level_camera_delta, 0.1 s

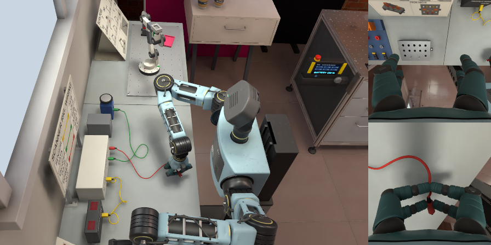R 82 1318 817, -3 100 5, 90 0 43, 0, tips 19 -4 107, 19 6 107, -19 12 106, -19 -11 106. L -26 971 314, 0 100 0, -6 0 100, 112, tips 19 66 131, 19 -66 131, -19 -66 131, -19 66 131. Base. Camera 1358, 7 76 65, 100 -9 0

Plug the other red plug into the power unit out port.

R456490553501547500500t500512489i500481479m500481482r500519482 L500500500 B500500500
